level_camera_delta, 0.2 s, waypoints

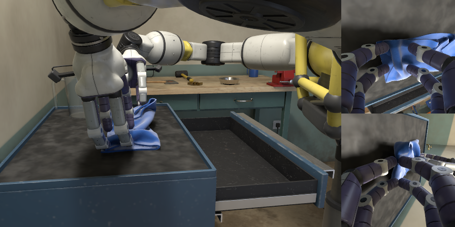R -121 217 1007, 14 54 -83, 8 -84 -53, 2, tips 29 -14 233, 29 13 234, -29 11 232, -29 -10 232. L -137 239 765, 12 92 37, -7 -37 93, 43, tips 30 35 235, 29 -34 234, -29 -35 235, -29 35 235. Camera 1242, 0 24 97, 100 0 0

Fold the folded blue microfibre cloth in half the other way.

R498500506500500500498t500508497i500486494m500490495r500510495 L500501500500500500505t500500500i500495500m500500500r500500500
